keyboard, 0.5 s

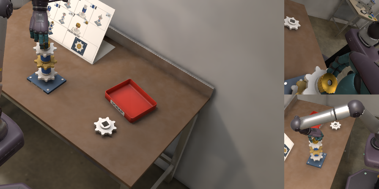R -264 1082 1257, 0 100 0, 12 0 -99, 39, tips 15 17 125, 24 72 125, 6 71 126, -10 40 66, -21 39 60. Camera 1320, 11 73 68, 99 -15 0

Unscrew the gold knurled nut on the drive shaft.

> x18 thumb 2 20 -6 index -2 -11 -2 middle 0 -10 -3 ring 0 0 -5 little 0 1 -4
